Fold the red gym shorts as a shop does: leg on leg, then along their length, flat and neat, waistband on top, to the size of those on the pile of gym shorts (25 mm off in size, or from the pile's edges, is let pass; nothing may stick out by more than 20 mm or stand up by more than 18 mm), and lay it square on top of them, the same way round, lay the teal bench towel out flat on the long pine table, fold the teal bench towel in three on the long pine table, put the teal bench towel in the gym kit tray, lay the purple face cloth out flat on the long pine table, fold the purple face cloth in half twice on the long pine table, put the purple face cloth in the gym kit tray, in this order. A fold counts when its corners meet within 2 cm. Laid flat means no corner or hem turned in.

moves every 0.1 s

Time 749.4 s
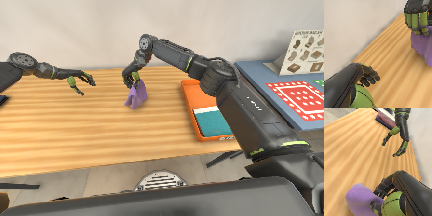C552 R459596358505599491400505505010t517537624i521562625m504562625r487557622l472559609e541553318 L398599359524597494457505410062t515491625i521415626m504415625r487414622l473416610e372553266 E495552

R504483498500500496500
R505484498500500497500l500499500
R505486498500500497500
R505488498
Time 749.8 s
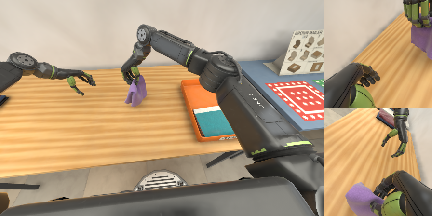C552 R460590358509599491401510505010t517537624i521561625m504561624r487557622l472558609e540549318 L398599359524597494457505410062t515491625i521415626m504415625r487414622l473416610e372553266 E495552

hold
R502497499
hold
hold
